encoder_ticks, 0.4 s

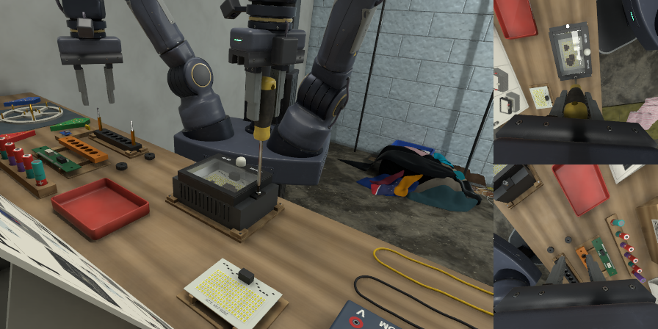R joints 25 15 41 96 -29 80 -23, 423 -229 973, 0 0 -100, 72 -70 0, 39. L joints -17 24 2 77 -19 86 -101, 481 151 1014, 0 0 -100, -84 54 0, 33. Torso joints 405. Base. Camera 978 285 1163, -86 -27 -43, -32 94 5
2333,2220,2519,3138,1713,2961,1785,39,1849,2322,2069,2926,1827,3025,901,33,405,0,0,2048

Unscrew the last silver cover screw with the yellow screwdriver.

2333,2220,2519,3137,1713,2962,1785,39,1782,2325,1967,2930,1865,3007,1495,0,405,0,0,2048
